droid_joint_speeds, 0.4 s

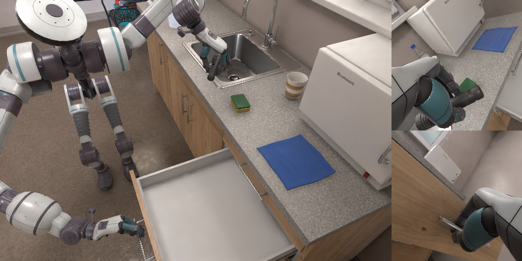R joints 99 36 -92 82 -145 -26 -149, 837 60 647, 35 73 -59, 25 53 81, 0, tips 19 51 151, 28 64 155, 6 75 154. L joints 69 123 -11 127 90 -86 82, 501 544 1094, 1 0 -100, -56 -83 0, 22, tips 22 -35 153, 30 -76 155, 6 -78 154. Torso joints 244. Camera 1364 101 1705, -65 27 -71, 39 92 -1

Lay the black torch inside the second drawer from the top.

[0.00, 0.00, 0.00, 0.00, 0.00, 0.00, 0.00, 1.00, 0.000, 0.000, 0.000, 0.000, 0.000, 0.000, 0.000, 0.000, 0.000, -0.64, -0.09, 0.40, 0.15, -0.18, 0.13, 0.41, 0.94, 0.000, 0.000, 0.000, 0.000, 0.000, 0.000, 0.000, 0.000, 0.000, 0.000]
